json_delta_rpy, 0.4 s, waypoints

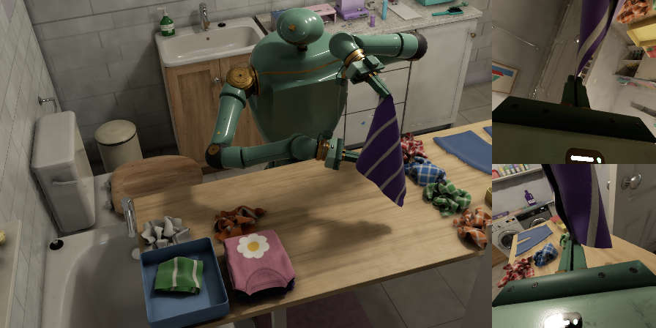R 553 50 214, 44 88 -17, 89 -45 -2, 2. L 585 84 468, 85 31 -42, -41 89 -18, 2. Base. Camera 1736 -583 1243, -77 16 -62, 26 96 -7

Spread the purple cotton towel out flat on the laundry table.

{"right": {"position": {"x": -1.5, "y": -23.9, "z": 7.5}, "rotation": {"roll": -4.7, "pitch": -0.5, "yaw": 0.4}, "grip": 0.03}, "left": {"position": {"x": 1.3, "y": 6.3, "z": -3.7}, "rotation": {"roll": -16.5, "pitch": 4.5, "yaw": 3.9}, "grip": 0.03}, "base": {"forward": -0.2, "left": 0.1, "turn_left": 0.0}}
